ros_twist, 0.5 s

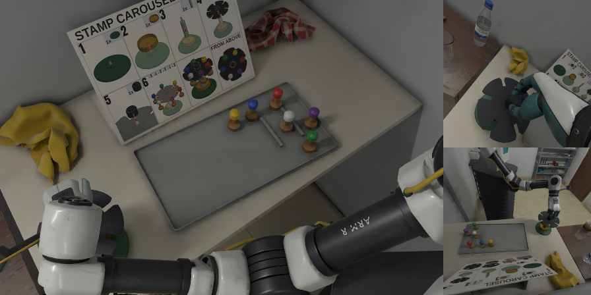R 574 -262 171, 1 0 -100, 50 -87 0, 20, tips 16 29 124, 24 64 125, 6 66 125, -10 43 56, -22 42 51. Base. Camera 322 15 885, -3 -52 -85, -100 3 2

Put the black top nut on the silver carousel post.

twist: {linear: {x: 0.000, y: -0.003, z: 0.001}, angular: {x: 0.00, y: 0.00, z: -1.70}}
gripper: {position: 0.005}
thumb: {thumb_x: 0.000, thumb_y: 0.000, thumb_z: 0.000}
index: {index_x: 0.000, index_y: 0.000, index_z: 0.000}
middle: {middle_x: 0.000, middle_y: 0.000, middle_z: 0.000}
ring: {ring_x: 0.000, ring_y: 0.000, ring_z: 0.000}
little: {little_x: 0.000, little_y: 0.000, little_z: 0.000}
cmd_vel: {linear: {x: 0.000, y: 0.000}, angular: {z: 0.000}}
